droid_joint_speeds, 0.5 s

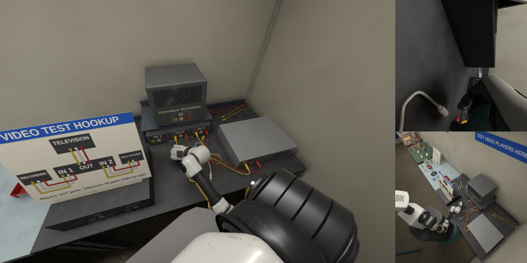R joints -7 4 119 14 -58 -68, 456 -242 41, 55 -39 -74, 58 81 0, 10, tips 15 29 124, 15 65 125, 7 43 74, -10 40 66, -21 39 59. Torso joints 366. Base. Head -38 45. Camera 66 -53 668, 53 -43 -73, -62 -79 1

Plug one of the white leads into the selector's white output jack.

[-0.06, 0.19, -0.04, 0.39, 0.09, -0.26, 0.89, 0.000, 0.000, 0.000, 0.000, 0.000, 0.000, 0.000, 0.000, 0.000, 0.000, 0.000, 0.000, 0.000, 0.000, 0.000, 0.000, 0.000, 0.000, 0.000, 0.00, 0.00]
